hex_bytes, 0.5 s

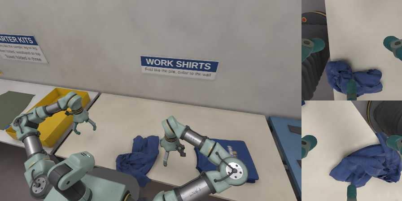R 69 785 443, 0 100 0, -100 0 -10, 114, tips 0 -65 147, 56 33 146, -56 32 147. L -450 771 632, 0 100 0, -30 0 95, 96, tips 0 60 147, 46 -27 147, -46 -27 147. Base. Camera 1045, -3 66 75, 100 4 0

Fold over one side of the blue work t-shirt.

80080080080080080032D80080080080080080080080080062A70C8767FC7FFC3594280075380077185480088F854800800800800
